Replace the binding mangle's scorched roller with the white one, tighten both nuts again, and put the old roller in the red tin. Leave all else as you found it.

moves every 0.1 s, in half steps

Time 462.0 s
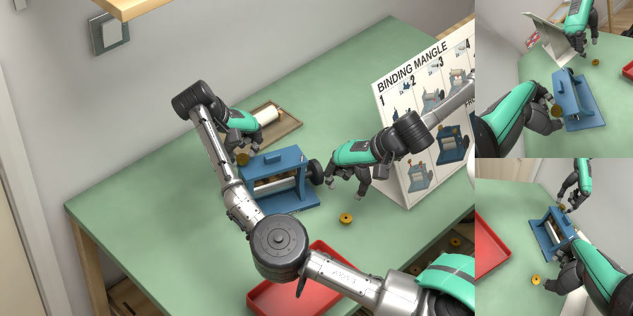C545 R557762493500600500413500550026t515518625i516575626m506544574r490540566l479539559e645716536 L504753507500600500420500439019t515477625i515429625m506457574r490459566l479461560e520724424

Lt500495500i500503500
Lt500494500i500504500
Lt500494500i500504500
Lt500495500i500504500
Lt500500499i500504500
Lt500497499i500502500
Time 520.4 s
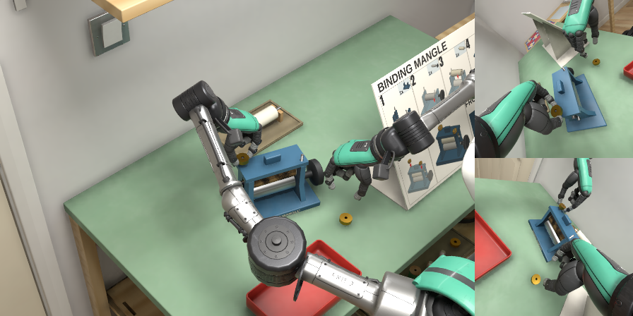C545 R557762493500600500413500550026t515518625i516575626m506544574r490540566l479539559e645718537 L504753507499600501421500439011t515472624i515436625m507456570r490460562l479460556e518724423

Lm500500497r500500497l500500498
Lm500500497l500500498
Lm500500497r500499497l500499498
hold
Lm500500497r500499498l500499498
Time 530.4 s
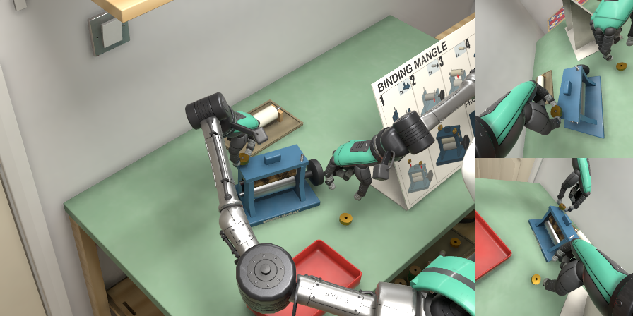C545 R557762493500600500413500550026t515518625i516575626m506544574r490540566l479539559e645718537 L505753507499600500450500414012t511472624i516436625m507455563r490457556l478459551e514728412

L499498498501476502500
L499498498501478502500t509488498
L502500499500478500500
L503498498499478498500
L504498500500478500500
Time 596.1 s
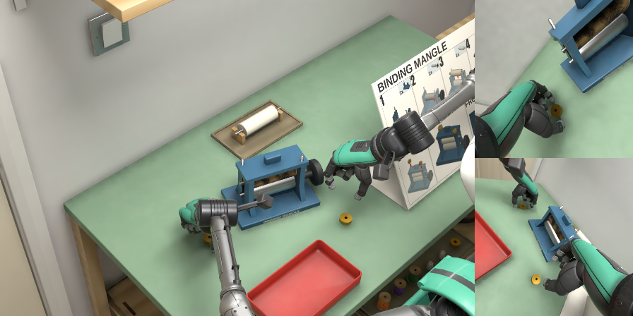C545 R557762493500600500413500550026t515518625i516575626m506544574r490540566l479539559e644718537 L487784478500600500535500406029t515482624i515421625m507456574r490459566l478461559e513726373

Li500503500m500500501
hold
Rt500497500i500504500m500500503 Li500503500
Rt500489501i501514501m499504520
Rt500478500i504523500m499525542 Li500502500
Rt500474498i504521499m499549544
Rt500480497i503515497m501556528 Li500502500
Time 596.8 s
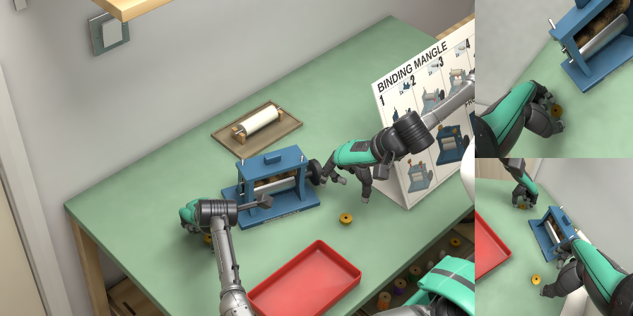C545 R557762493500600500413500550069t515498625i519598626m505567617r490540566l479539559e644719537 L487784478500600500535500406027t515482624i515424626m507456574r490459566l478461559e513726373

Ri505508498m501539508
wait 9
Li500500499
Li499500499
hold
hold
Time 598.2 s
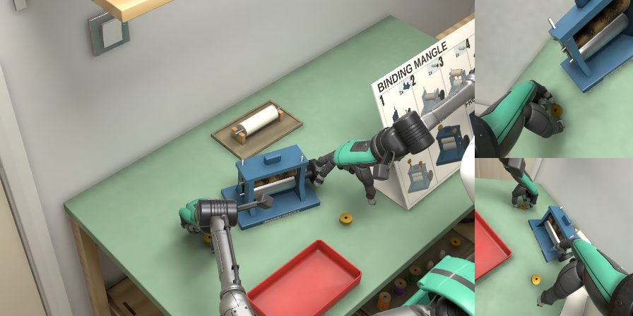C545 R557762493500600500413500550096t515487623i524606624m506606625r490540566l479539559e644719537 L487784478500600500535500406027t515482624i515424625m507456574r490459566l478461559e513726373

Li501500501
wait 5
Li500501500
hold
hold
hold
hold
R498488501500502500500t500503501i500498501m501498500 L502496499
R497474502t500506502i500494502m501496501 L500490500
R492466503500504500500t500510503m500497501 L500484500
R490464504500506500500t500517503i500492502m500493501r500501498l500500498 L500482500
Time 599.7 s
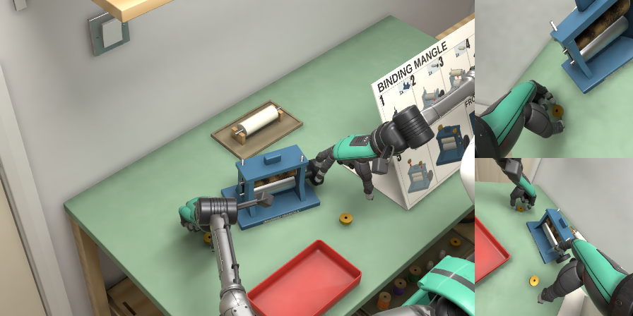C545 R556757493500600500414500551094t515493624i524601626m507603625r490540566l479539559e644717536 L487782478500600500535500406026t515482624i515425626m507456574r490459566l478461559e514725373

R489460505500508500500t500505500i500497500m500495500r499500500l501500500 L502482499
R485458507500510500500i500496499m500494500r500500501l500500501 L503482501
R481460507500512500500t500497499i500494499m500496500r500500501 L503482501
R478464509500512500500t500501499i500497499m500494499 L500484500
R476472510502514499500t500503500i500496500m500496500 L497484499i500499500
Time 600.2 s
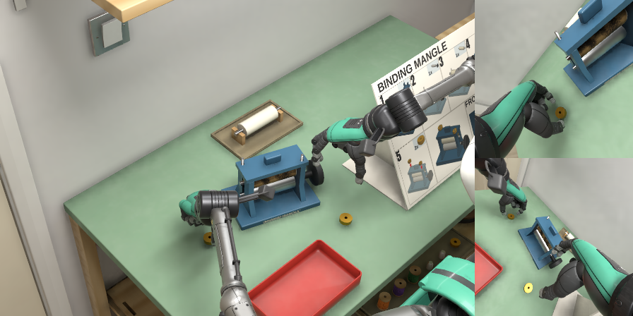C545 R552747495500600499419500559078t515500625i524592626m506594625r490540566l478539560e639712534 L488778478500600500535500406026t515482624i515425626m507456574r490459566l478461559e514724373

R472478512502516499500t500505500i500496500m500495500 L496484498
R466482514500518500500t500504500i500495500m500495500 L495484496
R462484514501522502500t500506500i500496500m500495500 L491486494
R457488517501524502500t500503500i500496500m500495500 L489486493
R453490520500526500500t500503500i500495500m500495500 L486486492
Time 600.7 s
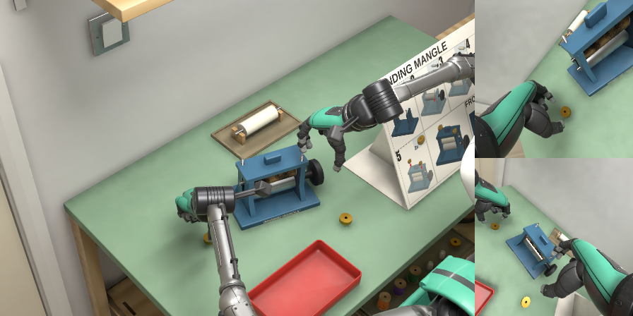C545 R542743499500600500431500573065t515507625i524586626m506586625r490540566l478539560e630708528 L486774477500600500535500406027t515482624i515424626m507456574r490459566l478461559e514724372

R451492519500526500500t500503500m500495500 L483488492
R452492518501524502500t500506500i500495500m500495500 L480490491
R454494517501522502500t500504500i500495500m500495500 L480490491
R458496516501520502500t500504500i500495500m500495500 L479492489
R462500514501518502500t500504500m500497500 L479494489501500502500
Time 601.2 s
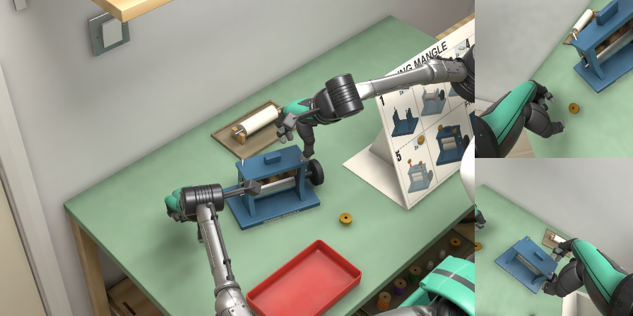C545 R530741504500600500448500586051t515512625i524578626m506578625r490540566l478539560e619707520 L481771475500600500535500406027t515482624i515424626m507456574r490459566l478461559e514724372

R465504515501516502500t500504500i500497500m500498500 L478496488
R468506513500514500500t500504500 L479494489
R470508512500510500500t500506499i500496499m500496499l501500499 L482496490
R474508511501508502500t501517497i499491499m500491498r500500497l501500498 L484498493
R480508510501508502500t500503500i500499500m500498500r499500500l501500500 L487498494
